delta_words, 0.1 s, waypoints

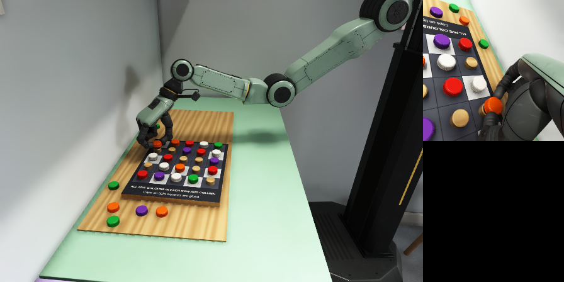R -180 482 838, 0 100 -1, -79 0 -61, 13, tips 22 33 129, 24 78 130, 8 53 81, -13 50 71. Base. Camera 527, 0 48 88, 100 -1 0

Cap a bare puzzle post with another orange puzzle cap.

R down 12 cw 1 close 13t500503499i501496499m500500500r500500500
